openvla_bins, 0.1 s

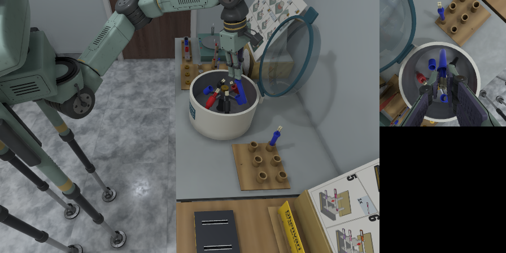R 158 -184 738, 19 68 71, -70 60 -39, 13. Base. Camera 732, 1 -64 -77

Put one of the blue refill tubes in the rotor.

122 120 137 123 121 117 16 128 128 128
